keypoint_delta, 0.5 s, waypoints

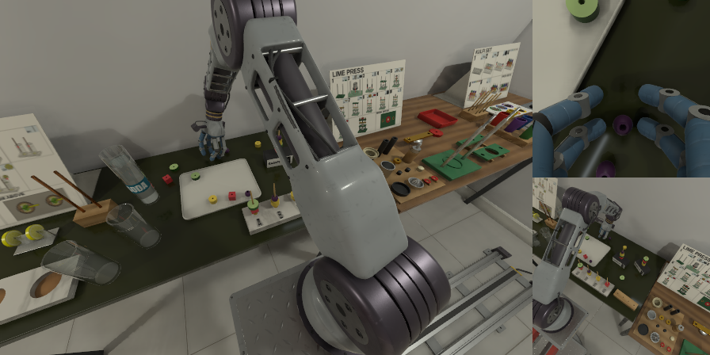R -230 494 571, -22 94 -27, -78 0 63, 33, tips 18 -24 147, 18 25 147, -18 24 146, -18 -24 147. Base. Head -21 48. Camera 519, 0 75 66, 100 0 0

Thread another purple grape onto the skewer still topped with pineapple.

R500504500500500500500500500t500500500i500500500m500500500r500500499 B500500500
